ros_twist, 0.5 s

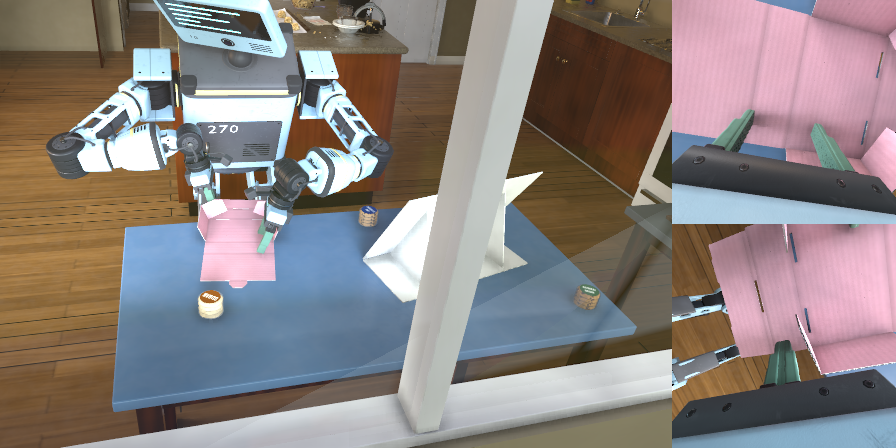R 340 -102 35, 1 26 -96, 99 -13 -3, 0. L 517 16 16, -5 -34 -94, -99 15 0, 80. Base. Camera 1790 -167 882, -81 25 -53, 24 97 8

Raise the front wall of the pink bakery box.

right_twist: {linear: {x: -0.011, y: -0.065, z: -0.011}, angular: {x: 0.32, y: 0.04, z: -0.01}}
right_gripper: {position: 0.000}
left_twist: {linear: {x: 0.000, y: 0.000, z: 0.000}, angular: {x: 0.00, y: 0.00, z: 0.00}}
left_gripper: {position: 0.080}
cmd_vel: {linear: {x: 0.000, y: 0.000}, angular: {z: 0.000}}
